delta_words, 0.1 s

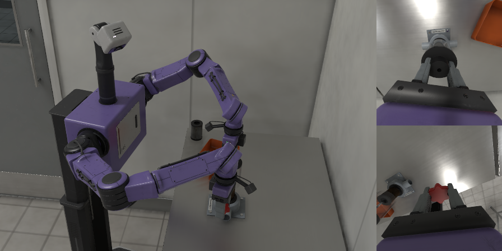R 127 996 1033, 0 100 0, -39 0 -92, 42. L 174 996 1297, 0 100 0, 37 0 93, 42. Base. Camera 1238, 1 55 84, 100 -2 0

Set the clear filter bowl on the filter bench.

R right 0 close 10 L up 45 away 1 tipaway 0 close 10 B500500500
